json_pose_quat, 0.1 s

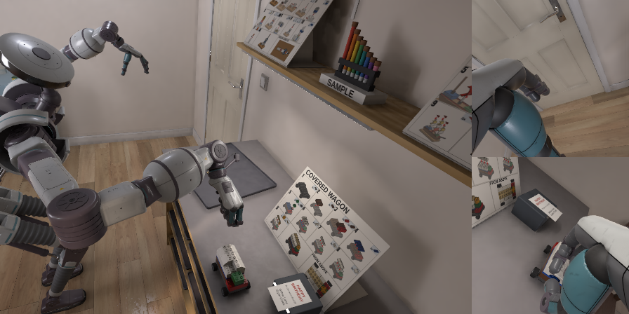R 666 -670 138, 0 -5 -100, 1 -100 5, 2, tips 24 43 133, 27 74 135, 9 55 93. L 599 481 329, 0 0 -100, -98 -18 0, 119, tips 21 14 152, 30 -130 154, 6 -130 154. Camera 269 -1279 866, 46 71 -53, 87 -47 11
{"right": {"position": [0.666, -0.670, 0.138], "rotation": [0.026, 1.000, 0.004, -0.001], "gripper": 0.002, "thumb": [0.024, 0.043, 0.133], "index": [0.027, 0.074, 0.135], "middle": [0.009, 0.055, 0.093]}, "left": {"position": [0.599, 0.481, 0.329], "rotation": [0.000, -0.767, 0.642, 0.000], "gripper": 0.119, "thumb": [0.021, 0.014, 0.152], "index": [0.030, -0.130, 0.154], "middle": [0.006, -0.130, 0.154]}}

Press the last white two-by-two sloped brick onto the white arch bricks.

{"right": {"position": [0.691, -0.625, 0.136], "rotation": [0.024, 0.999, 0.035, 0.003], "gripper": 0.005, "thumb": [0.024, 0.040, 0.133], "index": [0.026, 0.077, 0.135]}, "left": {"position": [0.600, 0.481, 0.329]}}
